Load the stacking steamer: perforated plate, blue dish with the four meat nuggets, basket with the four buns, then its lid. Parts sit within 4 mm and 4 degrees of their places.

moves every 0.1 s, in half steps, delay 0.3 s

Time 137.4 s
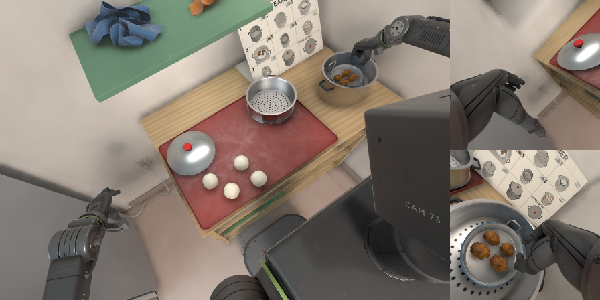C562 R612664425503600496449505586036t514508604i512578607m505537562r492534555l481532550e638596339 L403645282496600508541509409080t513510603i518411604m503410605r489410602l476412586e432600185

Rt500497499
hold
Rt500501500i499500500
R495498493503500503500t500506502i500498501
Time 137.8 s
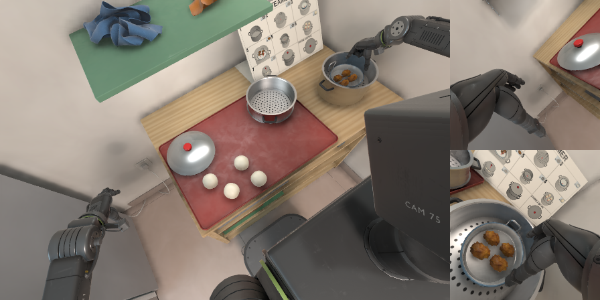C562 R612664426503600496449505586058t513490603i513585605m505537562r492534555l482532550e638596339 L403645282496600508541509409080t513510603i518411604m503410605r489410602l476412586e432600185

R485498484509500506500t500518503i500487502m500500499r500500499l500501499
R476498478514500509500t500506501i500498500m501500500r500500501l500501500
R471498473518500512500t500512502i500491502r500500499
R469500473520500512500t501525498i501476499m500500498r500500498l500500499
R467500472520500512500t500504500i500494500m499500500r500500499l501500500
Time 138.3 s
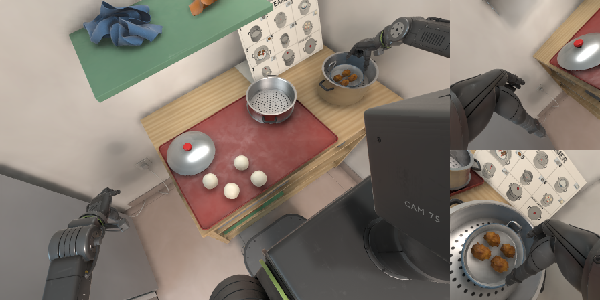C562 R610664424501600499449501586045t513499606i513578607m505537562r492534555l482533549e641596337 L403645282496600508541509409080t513510603i518411604m503410605r489410602l476412586e432600185

R469504473518500512500t501513499i501486499m500500498r500500499l501500498
R471510473518500512500t499495499i499505498m500500502r500500502l500500501
R478522479512500509500t500493498i500507498
R486534487t499485499i499516499
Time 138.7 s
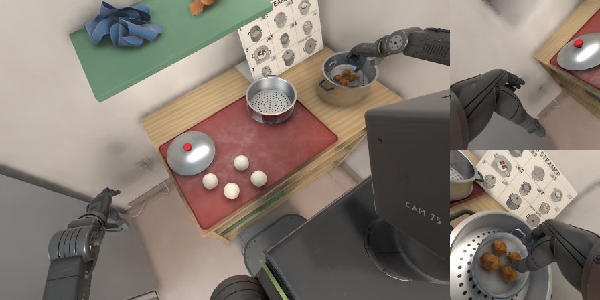C562 R605665420494599511449488585024t513514606i513564607m505537561r492534554l482533549e645596332 L403645282496600508541509409080t513510603i518411604m503410605r489410602l476412586e432600185

R493540494503500503500t500484499i500516499
R498540498t500489500i500510500
R500536498
R502530498
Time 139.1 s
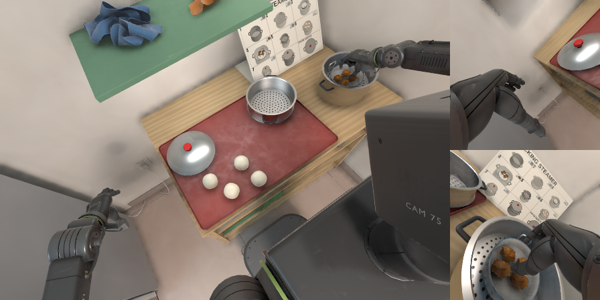C562 R601669418489598517450480584038t512505605i513574606m505537563r492534556l482533550e645597331 L403645282496600508541509409080t513510603i518411604m503410605r489410602l476412586e432600185

R502522498
hold
hold
hold
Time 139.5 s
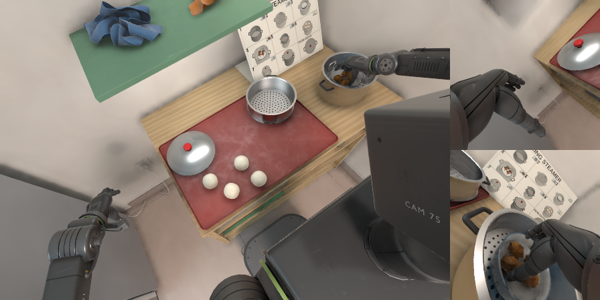C562 R601676418489598518450479584050t513497605i513581606m505537563r492534556l482533550e643598333 L403645282496600508541509409080t513510603i518411604m503410605r489410602l476412586e432600185

hold
R500498500
R500498502
R499498504
R499498504
R499498504
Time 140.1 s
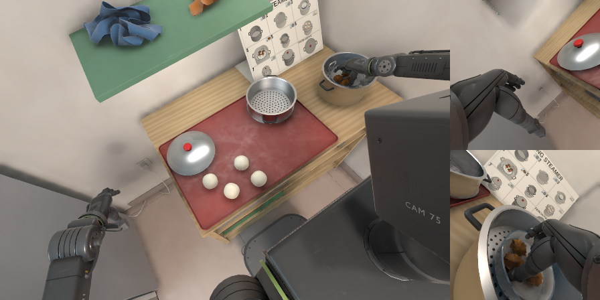C562 R601676418489598518450479584050t513497605i513581606m505537563r492534556l482533550e643598334 L403645282496600508541509409080t513510603i518411604m503410605r489410602l476412586e432600185

R500498500
R501498496
R506498493
R515498497
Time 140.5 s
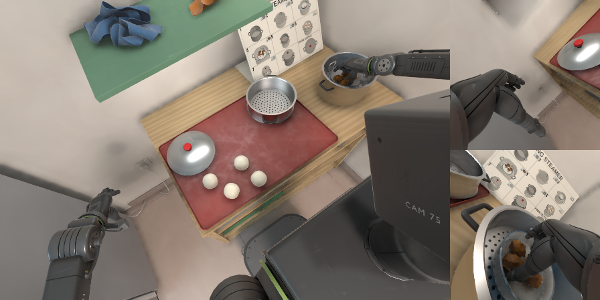C562 R600676419489598518450479584050t513497605i513581606m505537563r492534556l482533550e642598334 L403645282496600508541509409080t513510603i518411604m503410605r489410602l476412586e432600185

R527498506
R538498514
R544498522
R540500523
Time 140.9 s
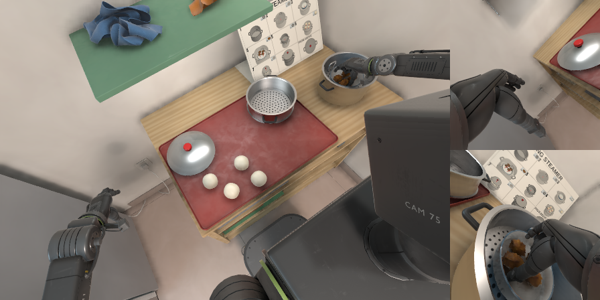C562 R602676418489598518450479584050t513497605i513581606m505537563r492534556l482533550e643598334 L403645282496600508541509409080t513510603i518411604m503410605r489410602l476412586e432600185

R532500521
R519498514
R510498508
R503498505500500498500
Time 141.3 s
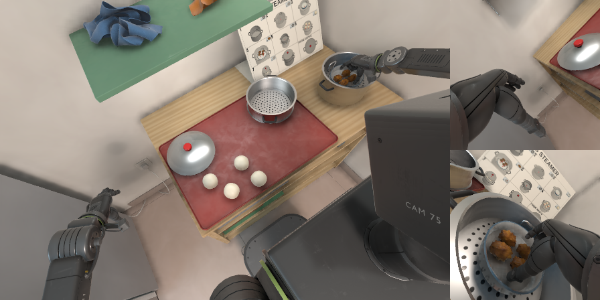C562 R609677422489598518450479584050t513497605i513581606m505537563r492534556l482533550e642599335 L403645282496600508541509409080t513510603i518411604m503410605r489410602l476412586e432600185

R500498502
R500498502
R500498502
hold
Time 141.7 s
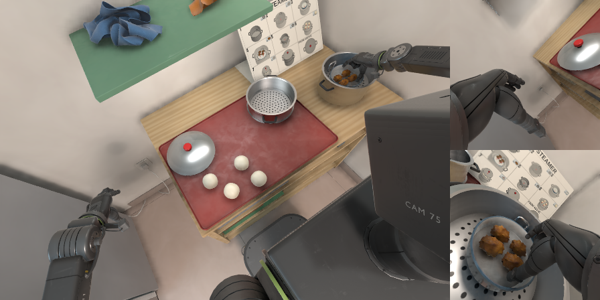C562 R611676424489598518450479584050t513497605i513581606m505537563r492534556l482533550e641600336 L403645282496600508541509409080t513510603i518411604m503410605r489410602l476412586e432600185

R500498500
R501488496
R501474494
R501458494495498497500
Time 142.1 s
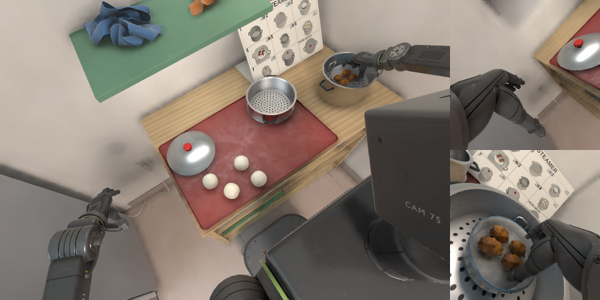C562 R610676425489598518450479584050t513497605i513581606m505537563r492534556l482533550e641600336 L403645282496600508541509409080t513510603i518411604m503410605r489410602l476412586e432600185

R502448498487498493500
R503452505478500487500
R507462508473502484500
R506474510471502483500
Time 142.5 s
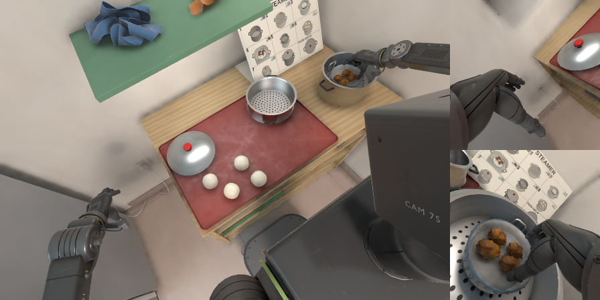C562 R611672424490598516449481584050t513497605i513581606m505537563r492534556l482533550e642598334 L403645282496600508541509409080t513510603i518411604m503410605r489410602l476412586e432600185

R505480507475500484500
hold
hold
hold
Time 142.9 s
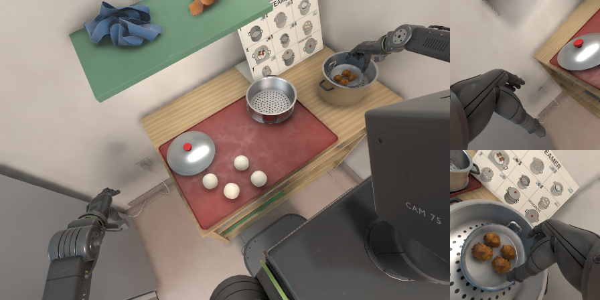C562 R612666425499600500449499586050t513497605i513581606m505537563r492534556l482533550e639597338 L403645282496600508541509409080t513510603i518411604m503410605r489410602l476412586e432600185

hold
R500498498500500500500
R498496498
R491482494500498500500
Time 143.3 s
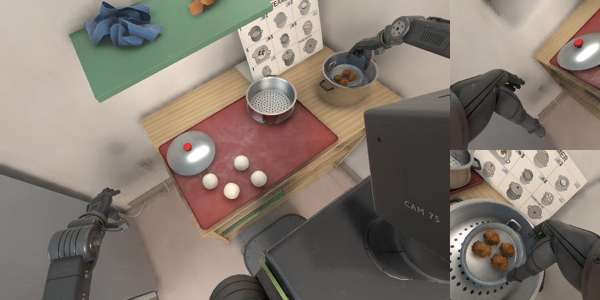C562 R612665425503600496448505586050t513497605i513581606m505537563r492534556l482533550e639597339 L403645282496600508541509409080t513510603i518411604m503410605r489410602l476412586e432600185

R480466488502494502500
R455468474507488504500
R427478458511480506500
R400490443514472511500
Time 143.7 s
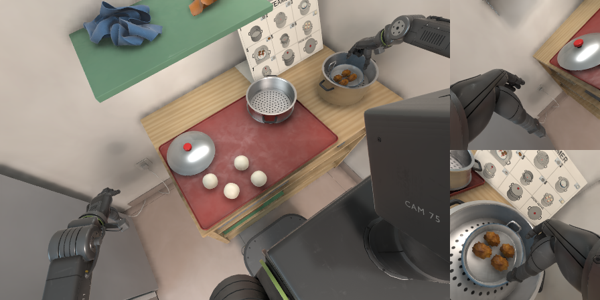C562 R610662425502600496447505585050t513497605i513581606m505537563r492534556l482533550e639597338 L403645282496600508541509409080t513510603i518411604m503410605r489410602l476412586e432600185

R381494433514466513500
R372498429515462516500
R367498426515460518500
R365498426514460519500
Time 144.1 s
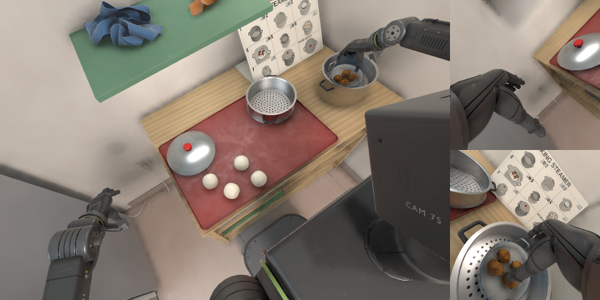C562 R595659417498600504435495576050t513497605i513581606m505537563r492534556l482533550e643596334 L403645282496600508541509409080t513510603i518411604m503410605r489410602l476412586e432600185

R365498424512460519500
R367500426512462519500
R370508429510462519500e473504531 Le498500500
R390528439508468518500
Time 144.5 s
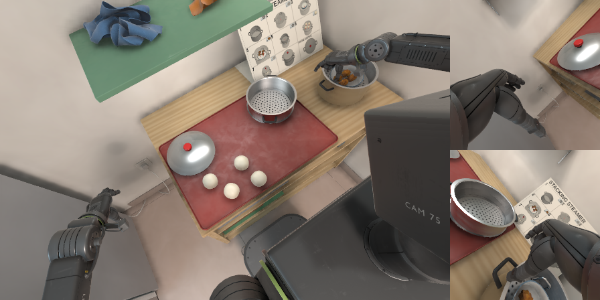C562 R571659404486598511420482558050t513497605i513581606m505537563r492534556l482533550e643596334 L403645282496600508541509409080t513510603i518411604m503410605r489410602l476412586e432600185

R416548453505476513500
R451562471502486509500
R475560484501492504500
R492540492
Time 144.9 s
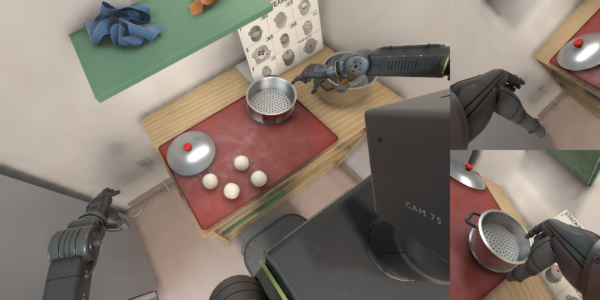C562 R551663393474596512413471540050t513497605i513581606m505537563r492534556l482533550e638598340 L403646282497600508541509409080t513510603i518411604m503410605r489410602l476412586e432600185

hold
hold
hold
hold
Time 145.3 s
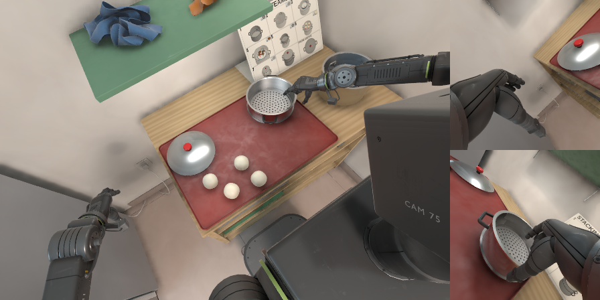C562 R547671392472595512412469536050t513497605i513581606m505537563r492534556l482533550e635601342 L403645282496600508541509409080t513510603i518411604m503410605r489410602l476412586e432600185

Rt500499500i501502500m500500503
Rt500497499i502504499m499502517r500498510l501498505
Rt500494499i504506499m498519535r499507532l501500522
Rt500494499i504506499m498546538r497535546l498520539
Rt500495499m499546526r498558535l493549533
Rm500536509l493553515
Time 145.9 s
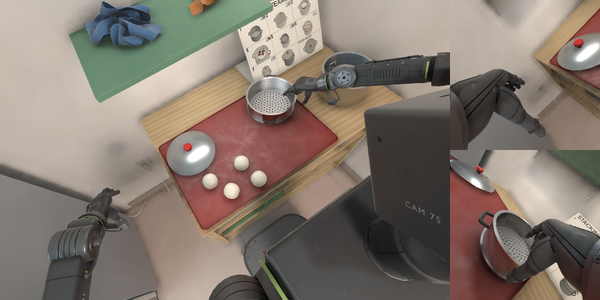C562 R547671392472595512412469536052t513495604i514584605m505536572r492532561l482532553e635601342 L403645282496600508541509409080t513510603i518411604m503410605r489410602l476412586e432600185

Rm500517500r500524501l497535499
Rr500509499l500516494
hold
R502504498t500507501i500498501m500497500r500498499l500487504
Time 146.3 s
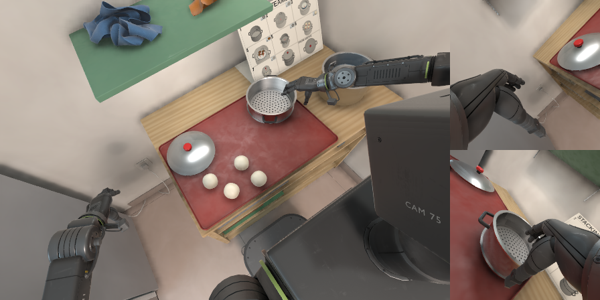C562 R547671391472595512412469536081t513490603i517589604m503585606r489585603l476578590e635601342 L403645282496600508541509409080t513510603i518411604m503410605r489410602l476412586e432600185

R502520498t500513501i500492501m500491500r500490499l500493504
R502542498t500516501i500488501m500487500r500489500l500494503
R502562498t500513500i500488500m500488500r500488500l500496501
R502572498t500511500i500489500m500488500r500488500l500491501
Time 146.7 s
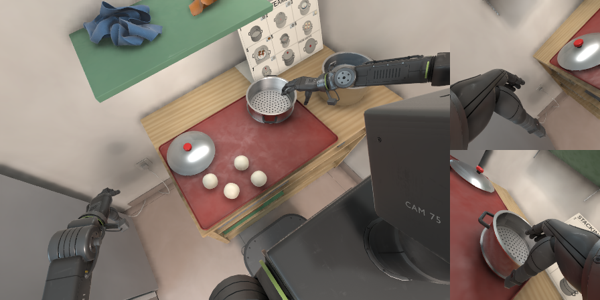C562 R547672392472595512412469536081t513493604i517588605m503588605r489587602l477580589e634602342 L403645282496600508541509409080t513510603i518411604m503410605r489410602l476412586e432600185

R502568498i500489500m500489500r500489500
R502558498t500508500i500497500m500498500r500495500l500497500
R502536498t501521496i500491499m500496499r500497500l500498500
Rt500501500i500498500m500498500
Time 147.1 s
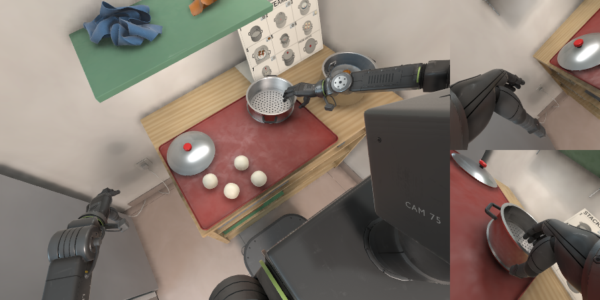C562 R547682392472595512412469536051t513509604i517573605m503572605r489572602l477572591e632610342 L403645282496600508541509409080t513510603i518411604m503410605r489410602l476412586e432600185

Rt501511498i500491499m500494499
Rt499489502i500501501m500499501
Ri500502500
Rt499498501i500498500m500498500r500497500l500496500
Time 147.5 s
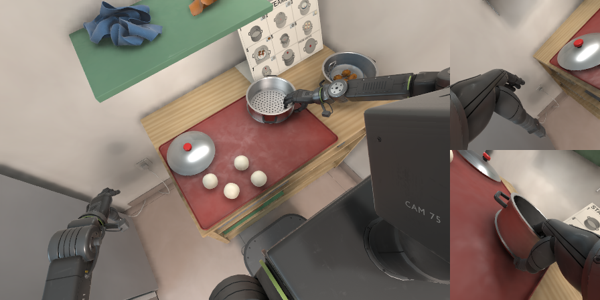C562 R548689391472595512412469536033t513521603i517565605m503567605r489567602l477569591e631614342 L403645282496600508541509409080t513510603i518411604m503410605r489410602l476412586e432600185

Rt500504500i500494500m500495500r500495500l500493500
Rt500505500i500495500r500495500
Rt500505500i500495500m500495500r500495500l500494500
Rt500504500i500495500m500495500r500495500l500494500
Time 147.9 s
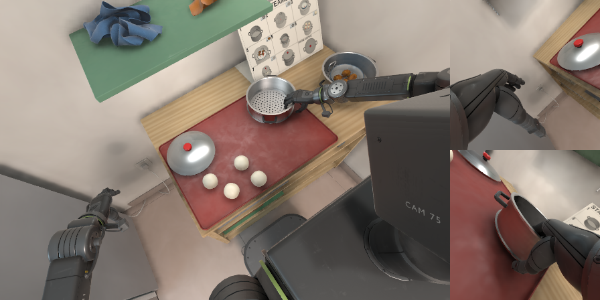C562 R548689392472595512412469536037t512515605i517564605m503565605r489566602l476567591e631614342 L403645282496600508541509409080t513510603i518411604m503410605r489410602l476412586e432600185

Rt500504500i500495500m500495500r500495500l500494500
Rt500504500i500495500m500495500r500495500l501495500
Rt500504500i500495500m500495500r500495500
Rt500504500i500495500m500495500r500495500l500501500
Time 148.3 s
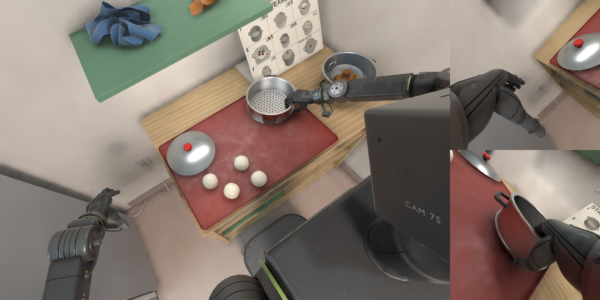C562 R548689392472595512412469536024t512521605i517557605m503559605r489559602l476559591e631614342 L403645282496600508541509409080t513510603i518411604m503410605r489410602l476412586e432600185

Rt500505500i500495500m500495500r500495500
Rt500505500i500494500m500495500r500495500
Rt500505500i500494500m500495500r500495500
Rt500505500i500499500m500495500r500495500
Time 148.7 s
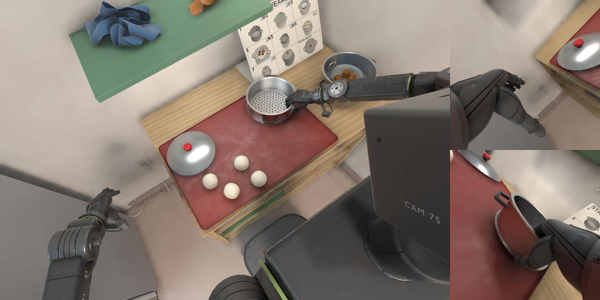C562 R548689392472595512412469536014t513526605i517551605m503553605r489554602l477556591e631614342 L403645282496600508541509409080t513510603i518411604m503410605r489410602l476412586e432600185

Rt500505500m500495500r500495500
Rt500505500m500495500r500495500
Rt501507497i500495498m500499499r500494500
Rt502521490i499487495m500496497r501496498l501499500
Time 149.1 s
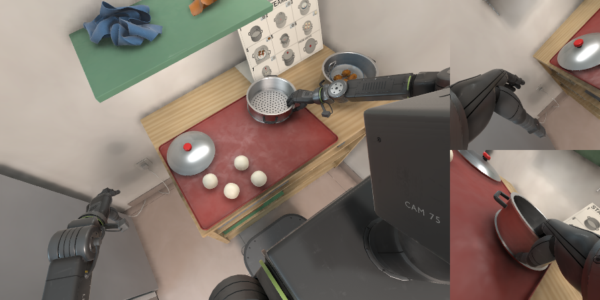C562 R548689392472595512412469536003t513531605i517547606m503547605r489548602l476558591e631614342 L403645282496600508541509409080t513510603i518411604m503410605r489410602l476412586e432600185

Rt505533480i499480491m501492495r501493497l501498500
Rt506536476i499481490m501491495r501492496
Rt505535477i500481490r501493497
R500496498i499481490l500499500
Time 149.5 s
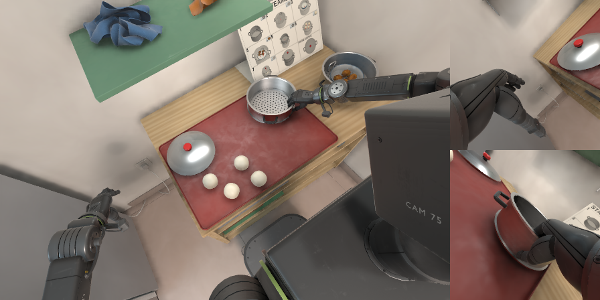C562 R548689391472595512412469536000t513534604i517545605m503544604r489545603l477557591e631614342 L403645282496600508541509409080t513510603i518411604m503410605r489410602l476412586e432600185

R500490498l500499500
R500482498
R500466498
R500454498
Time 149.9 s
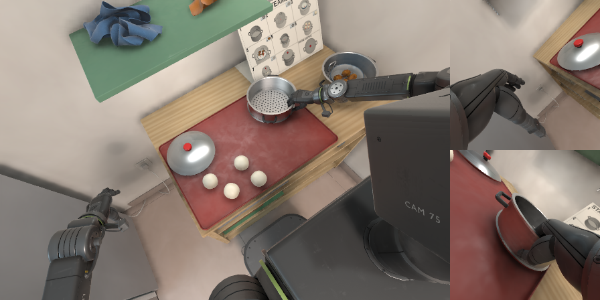C562 R548689391472595512412470536000t514535604i517545605m504543604r490544603l477556591e631614342 L403645282496600508541509409080t513510603i518411604m503410605r489410602l476412586e432600185

R500442498t504534478l500498500
R498442498e510462502
R498458498e503472505
hold
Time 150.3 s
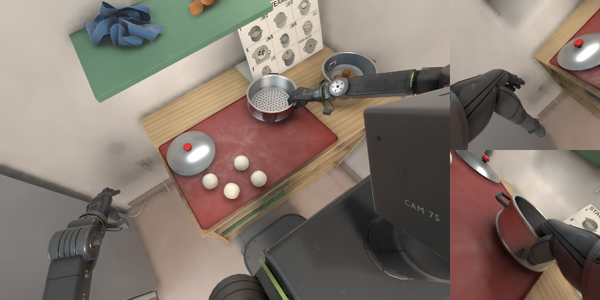C562 R548684392472595511412470537000t514535604i518545605m504543604r490544602l477555591e632609342 L403645282496600508541509409080t513510603i518411604m503410605r489410602l476412586e432600185

R499490496i498480489m500493496l500498500
hold
R500494498501500504500
hold
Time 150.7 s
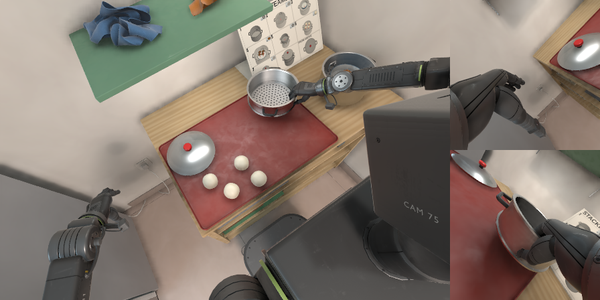C562 R548678392473595511412470536000t514535604i518545605m504543604r490544602l477553591e633605343 L403645282496600508541509409080t513510603i518411604m503410605r489410602l476412586e432601185

hold
R499494496503500503500t503534478r501494497l501499500
hold
hold
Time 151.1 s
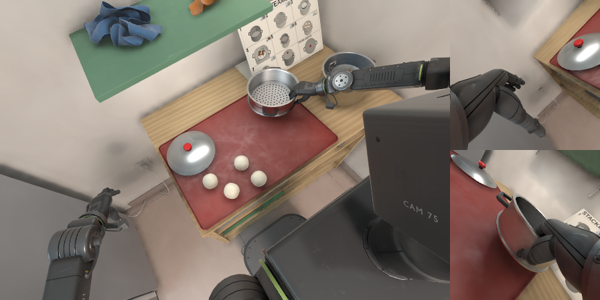C562 R548678392472595511412470537000t514535604i518544605m504543604r490543602l477552591e633605343 L403645282496600508541509409080t513510603i518411604m503410605r489410602l476412586e432601185

R498476498
R500456498
R503430497502502502500
R511416494502506502500
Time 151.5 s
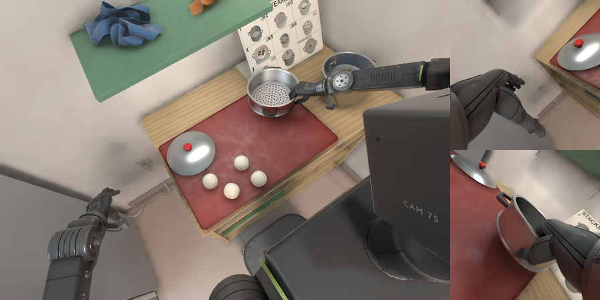C562 R548678392471595512412469536000t514535604i518544605m504543604r490543602l477551591e634605342 L403645282496600508541509409080t513510603i518411604m503410605r489410602l476412586e432601185

R536408495502514502500m500494497l500499500
R562412495502524502500
R591434495502534502500
R611458496502542502500
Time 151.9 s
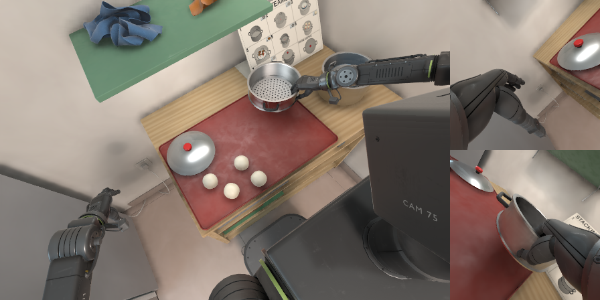C562 R549666392472595513413469538000t514535604i518544605m504543604r490543602l477551591e638598339 L403645282496600508541509409080t513510603i518411604m503410605r489410602l476412586e432601185

R625478499502548502500e559502406 Le500498502
R631486502502550502500e551508405
R630492504502552502500e543514407
R629492508502552502500e533522413
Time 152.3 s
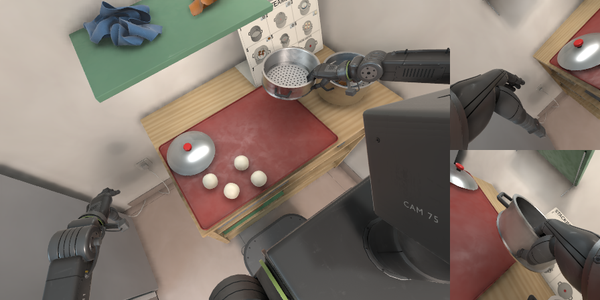C562 R566656392475595518423469555000t514535604i518544605m503543604r490543602l477550591e650596324 L403645282496600508541509409080t513510603i518411604m503410605r489410602l476412586e432601185

R625492509502552500500t502533479m501495497l500499500
R620494512502548500500
R606496513502544500500
R587498513502536500500
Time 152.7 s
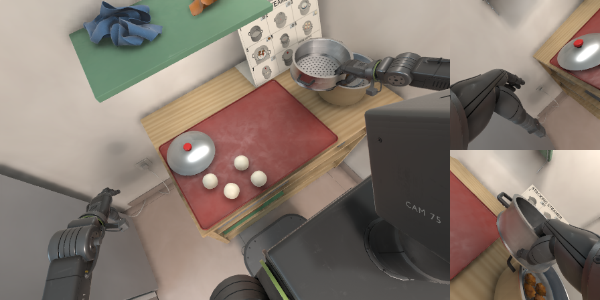C562 R589654393481595525444469577000t514535604i518545605m503543604r490543602l477550591e657599309 L403645282496600508541509409080t513510603i518411604m503410605r489410602l476412586e432600185

R559508509502524498500
R534518505502514498500
R516518501
hold
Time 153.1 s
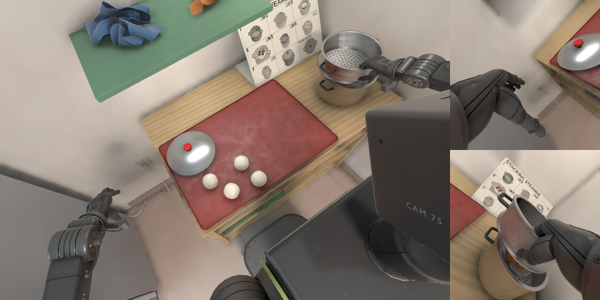C562 R606654396488595529465469588000t514535604i518545605m504543604r490543602l477549591e659602301 L403645282496600508541509409080t513510603i518411604m503410605r489410602l476412586e432600185

hold
R501496496
hold
R501498496
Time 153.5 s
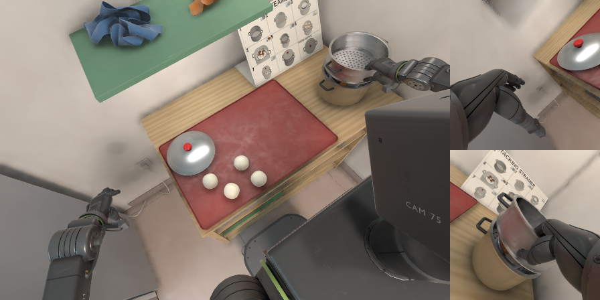C562 R610658397490595529469469590000t514535604i518544605m504543604r490543602l477549591e658603301 L403645282496600508541509409080t513510603i518411604m503410605r489410602l476412586e432600185

R501508496
R501518494502498498500
R501526494
R499524496t501533479i498479488m500496498l500499500
R499516496
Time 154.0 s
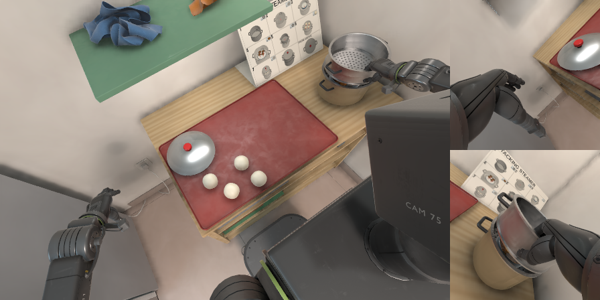C562 R610659397490595529468469590000t514535604i518544605m504543604r490543602l477549591e658603301 L403645282496600508541509409080t513510603i518411604m503410605r489410602l476412586e432600185

hold
hold
hold
hold
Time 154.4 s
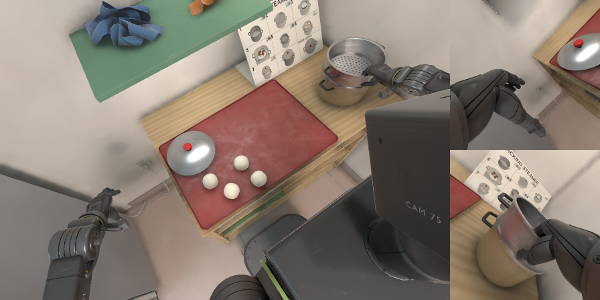C562 R609663396491595529468469590000t514535604i517545605m503543604r490543602l477549592e658605302 L403645282496600508541509409080t513510603i518411604m503410605r489410602l476412586e432600185

R502500498500500500500t500518492i499489495m500498499r500497498
Rt501500500i500499500m500499500r500499500
Rt500499500i500501500m500501500r500501500l500501500
Rt500499500i501502500m500502500r500502500l500502500
Rt500499500m500503500r500503500l500503500
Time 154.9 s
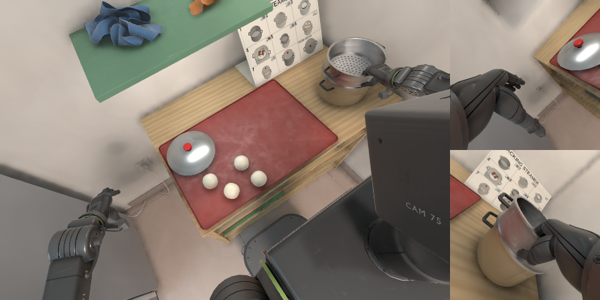C562 R609663396491595529467470590000t514535604i516545605m503543604r490543602l477549592e658604302 L403645282496600508541509409080t513510603i518411604m503410605r489410602l476412586e432600185

Rt500498500i500502500m500503500r500503500l500504500
Rt499490500i500509500m500509500r500510500l500508500
Rt499484500i501517500m500514501r500515500l500510501
R500498500t499484500i501518500m500514501r500512500l500511500
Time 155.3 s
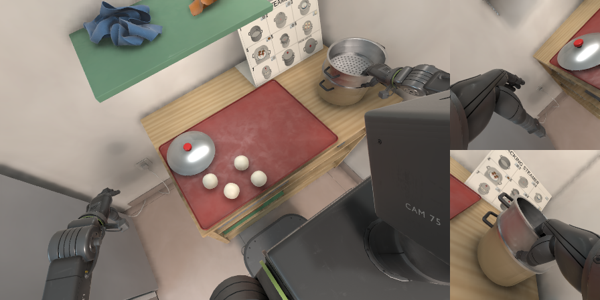C562 R609663396491595529468470590002t514532604i517548605m503546604r490546602l477551592e658605302 L403645282496600508541509409080t513510603i518411604m503410605r489410602l476412586e432600185

Rt499490500i501509500m500511501r500510500l500508500
Ri500502500m500506500r500506500
R500498498
hold
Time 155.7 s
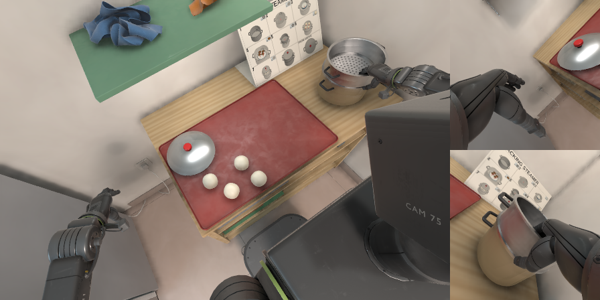C562 R610663396491595529468470590032t513518604i518564605m503559605r490559602l477562592e658605302 L403645282496600508541509409080t513510603i518411604m503410605r489410602l476412586e432600185

hold
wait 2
R500478498
R500454498
R493426496500498500500e504478491
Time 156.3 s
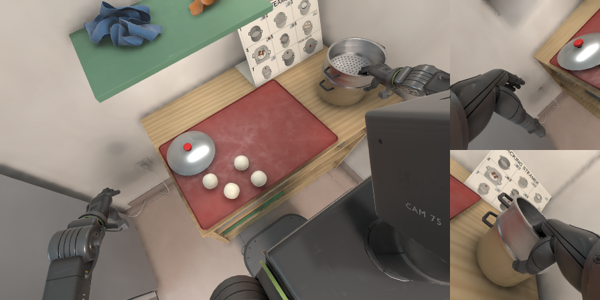C562 R609663396491595529468470590036t512515604i518564605m503564605r490564602l477565592e658605302 L403645282496600508541509409080t513510603i518411604m503410605r489410602l476412586e432600185

R479412491500496498500
R447420480499490496500
R413442469495484493500
R382480460493478492500
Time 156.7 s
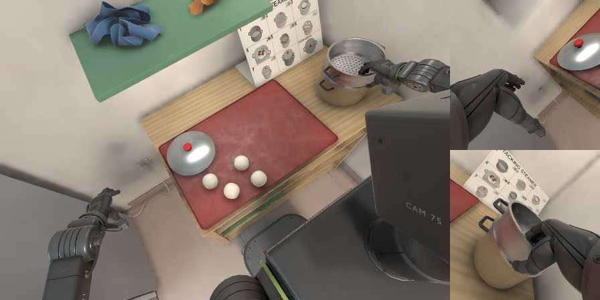C562 R609654396491595529467470589036t512515604i518564605m503564605r490564602l477565592e659601300 L403645282496600508541509409080t513510603i518411604m503410605r489410602l476412586e432600185

R367512455494474490500
R359532451494472490500e474500580
R360538449496472489500
R360538445496472489500
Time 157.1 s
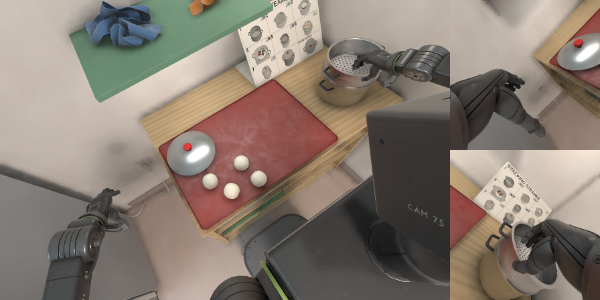C562 R593646390492596526457473586036t512515604i518564605m503564605r490564602l477565592e657599307 L403645282496600508541509409080t513510603i518411604m503410605r489410602l476412586e432600185

R361538443496472489500
R362540439496472489500
R365540436496470489500
R368540430498470489500e386484619
